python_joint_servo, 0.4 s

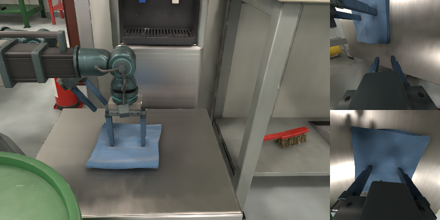R joints 42 50 53 0 -90 -86, 422 -509 447, 0 0 -100, 69 -72 0, 76. L joints -54 53 59 -6 -56 -79, 448 -341 490, 41 -40 -82, -58 58 -57, 33. Torso joints 196. Camera 56 -971 909, 64 57 -52, 68 -74 3
right.servo_j([0.738, 0.050, 0.053, -0.001, -1.567, -1.505])
right.gripper.move(0.076)
left.servo_j([-0.943, 0.053, 0.059, -0.112, -0.972, -1.380])
left.gripper.move(0.033)
torso.move(0.196)

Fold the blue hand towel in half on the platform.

right.servo_j([0.737, 0.049, 0.053, -0.002, -1.570, -1.521])
